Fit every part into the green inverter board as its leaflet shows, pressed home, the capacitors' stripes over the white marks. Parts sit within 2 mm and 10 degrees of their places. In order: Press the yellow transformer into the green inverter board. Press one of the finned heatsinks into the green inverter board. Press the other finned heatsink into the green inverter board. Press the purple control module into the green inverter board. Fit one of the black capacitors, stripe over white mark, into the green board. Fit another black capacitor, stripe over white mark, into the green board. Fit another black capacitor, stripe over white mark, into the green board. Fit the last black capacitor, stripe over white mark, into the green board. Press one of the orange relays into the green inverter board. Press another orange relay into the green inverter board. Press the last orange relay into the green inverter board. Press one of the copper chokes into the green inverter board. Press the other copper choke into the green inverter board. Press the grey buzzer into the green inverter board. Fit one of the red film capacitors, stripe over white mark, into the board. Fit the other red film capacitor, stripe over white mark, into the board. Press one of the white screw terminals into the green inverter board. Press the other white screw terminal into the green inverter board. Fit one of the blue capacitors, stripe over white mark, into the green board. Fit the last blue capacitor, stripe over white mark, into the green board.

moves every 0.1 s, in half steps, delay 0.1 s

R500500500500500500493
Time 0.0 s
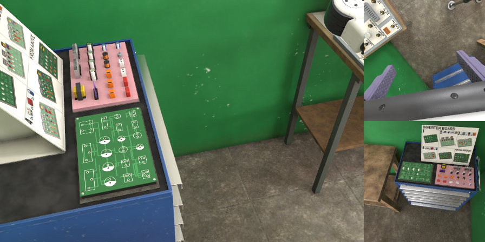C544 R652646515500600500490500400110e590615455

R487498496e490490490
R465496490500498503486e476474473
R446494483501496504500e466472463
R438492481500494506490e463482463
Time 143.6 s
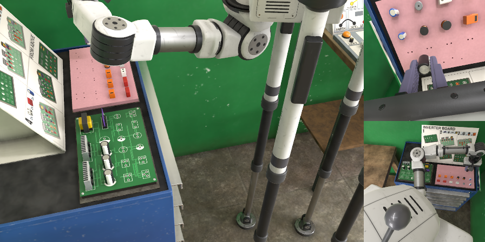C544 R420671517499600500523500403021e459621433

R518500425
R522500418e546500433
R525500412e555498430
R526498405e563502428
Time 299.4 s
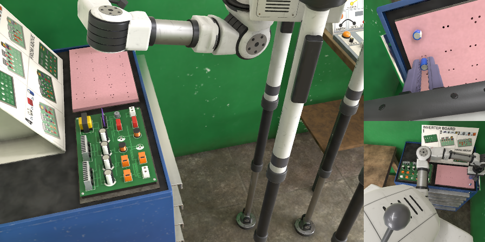C544 R428681531500600500524500403013e454617445

R508474472e514486474
R511486460e518490462
R512492453e521494456
R512498448e525498452
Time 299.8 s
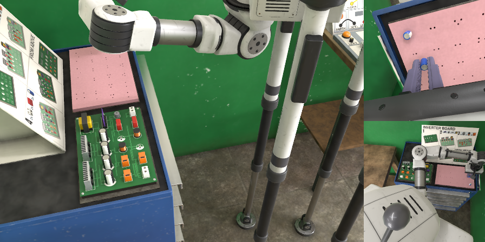C544 R430677524499600500523500403013e458615438

R514500443e528500449
R517500438e532500445
R518500431e539498440
R522498424e546498436
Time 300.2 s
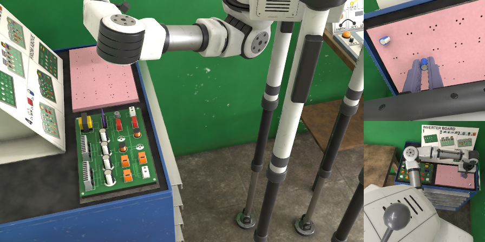C544 R433677511499600500524500403013e465615426

R524498419e553500435
R524498414e560504430
R526498408e569506430
R526498408e572506433
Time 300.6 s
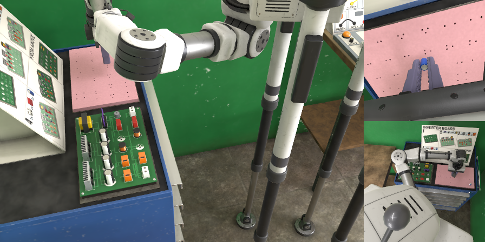C544 R438677493499600500523500403013e477615412

R525500409e575508439
R525502412e575508444
R524502414e576510452
R521500419e573510457
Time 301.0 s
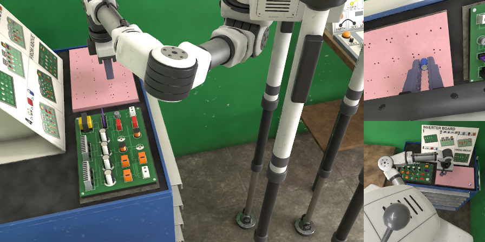C544 R443677475499600500523500403013e493617399

R519498424e569510464
R518500425e568512469
R519502426e568512471
R518500431e565510477
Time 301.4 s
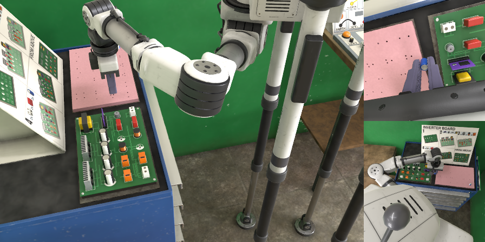C544 R447677459499600500523500403013e508620392

R517498435e558508481
R517498438e554508486
R517500441e552510487
R514500446e547508490
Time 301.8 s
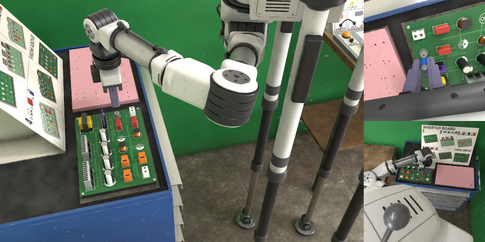C544 R450677446500600500523500403013e520622389

R512500450
R510502453
R508502455
R507504459
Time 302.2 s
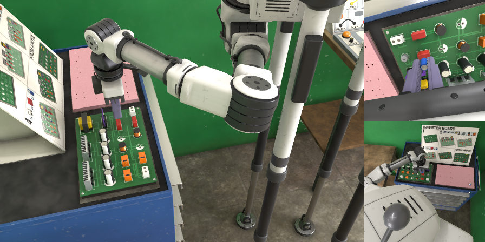C544 R452677436500600500523500403013e528624387

R508506463
R507510470
R506516477
R503522486e508506500
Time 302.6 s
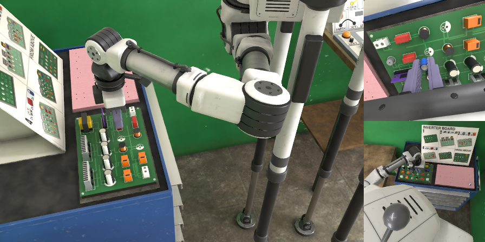C544 R453679429500600500524500403013e533627386

R501524493
R500522497
R500520500
R499514501
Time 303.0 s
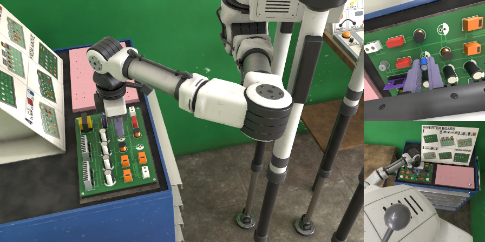C544 R454684428500600500524500403013e534628386

R500508503
R500504503
R500502500
hold
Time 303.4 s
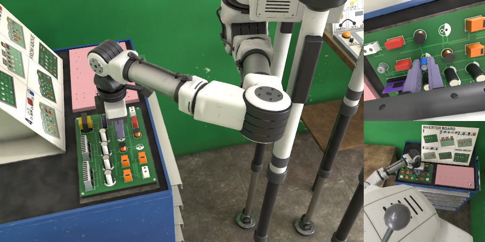C544 R454685428500600500524500403013e533629386

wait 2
R501502499
R501504496
R501504496
R500504497
hold
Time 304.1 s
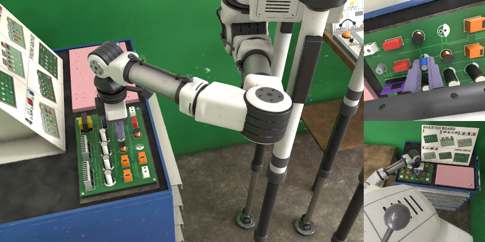C544 R454686428500600500523500403013e534630386

hold
hold
R501502499
R501506499
R500510500
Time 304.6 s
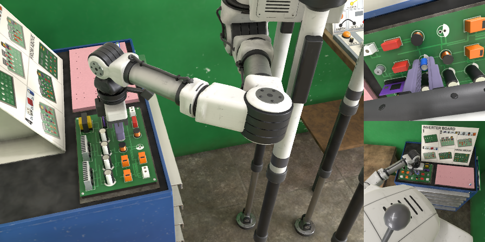C544 R454686428499600500524500403013e534630386

R500512500
R500510500
hold
R500508500
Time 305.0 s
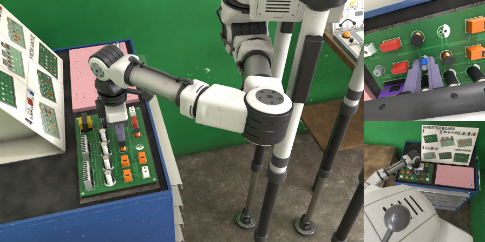C544 R454687428499600500523500403013e534631386

hold
R500510500
hold
hold
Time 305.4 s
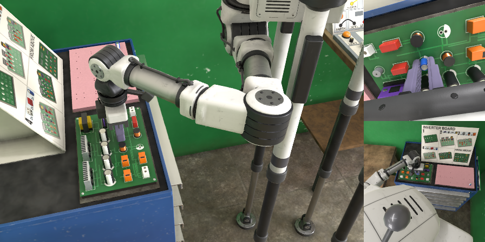C544 R454688428499600500524500403013e534631386

R500506500
R500508500
R500510500
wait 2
R500504500
R501506499
hold
R500504500
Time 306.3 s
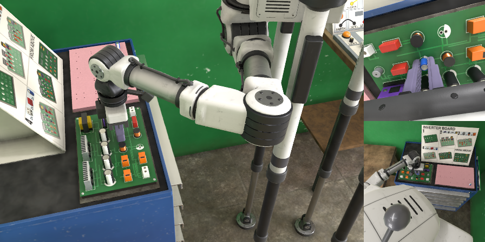C544 R454688428499600500523500403013e534631386

hold
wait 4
R500500500
R501498499
R501496499
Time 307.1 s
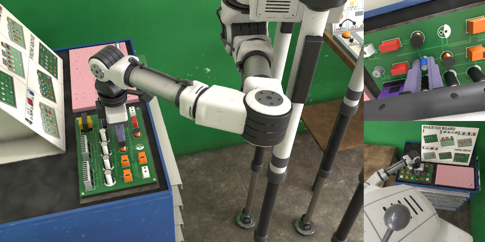C544 R454688428500600500523500403013e534631386

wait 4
R500500500
hold
hold
hold
R500500500500500500514
R500500500500500500510
hold
hold
